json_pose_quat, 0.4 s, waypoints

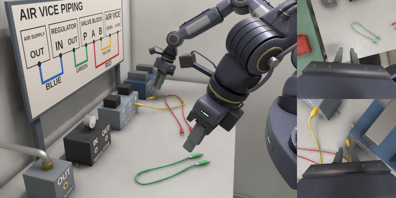R 639 -261 72, 30 20 -93, 69 -72 6, 24. L 370 392 220, 37 -12 -92, -31 -95 0, 23. Base. Camera 315 859 515, 28 -87 -40, -95 -31 1
{"right": {"position": [0.639, -0.261, 0.072], "rotation": [0.037, -0.910, -0.373, -0.178], "gripper": 0.024}, "left": {"position": [0.370, 0.392, 0.220], "rotation": [0.030, 0.968, -0.155, 0.197], "gripper": 0.023}, "base": [0.000, 0.000, 0.000]}

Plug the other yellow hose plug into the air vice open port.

{"right": {"position": [0.642, -0.276, 0.061], "rotation": [0.037, -0.906, -0.381, -0.178]}, "left": {"position": [0.370, 0.393, 0.219]}, "base": [0.000, 0.000, -0.001]}
